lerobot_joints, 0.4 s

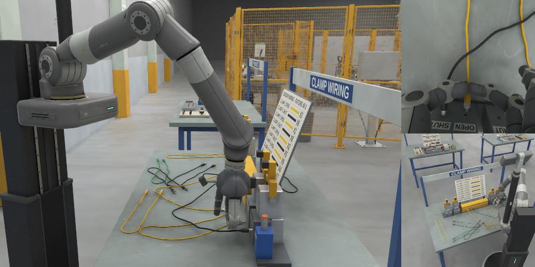R joints 11 64 20 90 -46 41 -98, 625 27 896, -5 -2 -100, -43 90 0, 0, tips 0 -11 158, 30 98 175, 0 10 160, -30 97 175. Torso joints 969. Base. Camera 933 -948 1409, -37 90 -22, 92 38 0
{"j1.pos": 11.3, "j2.pos": 64.5, "j3.pos": 19.8, "j4.pos": 89.9, "j5.pos": -45.5, "j6.pos": 40.9, "j7.pos": -97.6, "grip.pos": 0, "thumb_x.pos": 0.0, "thumb_y.pos": -11.1, "thumb_z.pos": 157.6, "index_x.pos": 30.3, "index_y.pos": 97.7, "index_z.pos": 175.1, "middle_x.pos": 0.0, "middle_y.pos": 9.8, "middle_z.pos": 159.7, "ring_x.pos": -30.3, "ring_y.pos": 96.9, "ring_z.pos": 175.0, "t1.pos": 969.4, "forward.pos": 0.0, "left.pos": 0.0, "turn_left.pos": 0.0}

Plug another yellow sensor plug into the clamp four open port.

{"j1.pos": 11.0, "j2.pos": 65.7, "j3.pos": 19.9, "j4.pos": 87.6, "j5.pos": -45.5, "j6.pos": 42.0, "j7.pos": -98.5, "grip.pos": 0, "thumb_x.pos": 0.0, "thumb_y.pos": 0.8, "thumb_z.pos": 149.5, "index_x.pos": 30.3, "index_y.pos": 96.0, "index_z.pos": 176.0, "middle_x.pos": 0.0, "middle_y.pos": -9.7, "middle_z.pos": 147.2, "ring_x.pos": -30.3, "ring_y.pos": 94.9, "ring_z.pos": 176.0, "t1.pos": 969.5, "forward.pos": 0.0, "left.pos": 0.0, "turn_left.pos": 0.0}
